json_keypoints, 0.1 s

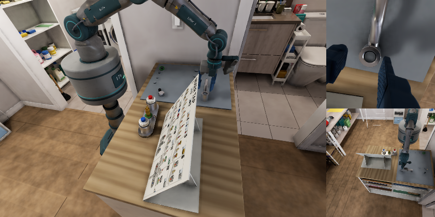R 731 -61 91, -1 0 -100, 100 -7 -1, 50. Base. Camera 694 -761 615, -23 68 -70, 97 24 -8
{"arm": {"points": [731.4, -61.4, 211.1, 695.9, -58.6, 91.3, 765.6, -63.2, 90.9]}, "base": [0.0, 0.0, 0.000]}

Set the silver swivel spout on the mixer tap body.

{"arm": {"points": [734.6, -61.1, 209.0, 699.3, -58.4, 89.2, 769.0, -63.0, 88.9]}}
